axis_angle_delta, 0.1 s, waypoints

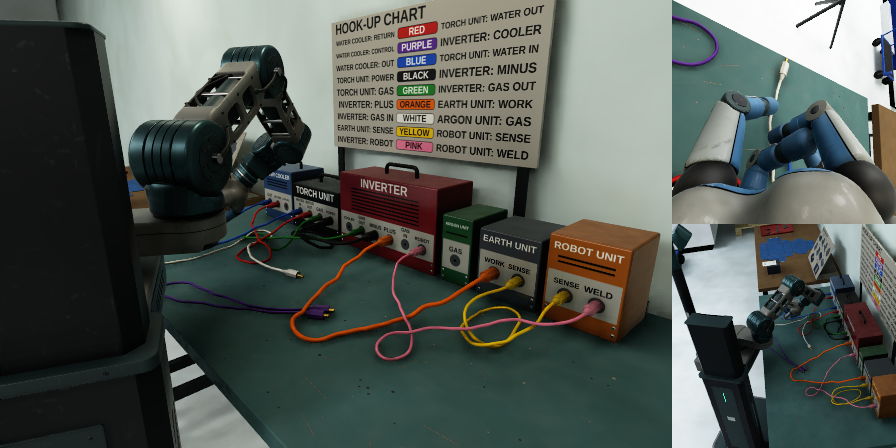R 418 -159 95, 6 74 -66, 100 -8 0, 26, tips 0 -22 158, -12 0 129, 0 23 158, 23 0 97. Base. Camera -663 -192 391, 92 -28 -28, -30 -95 -2

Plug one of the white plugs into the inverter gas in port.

position: 0.8 4.1 -1.7; rotation: 0.05 0.00 1.00 14.3; gripper: 2.6; index: 0.0 0.0 0.0; middle: 0.0 0.0 -0.1; ring: 0.0 0.0 0.2
base: 0.0 0.0 0.1
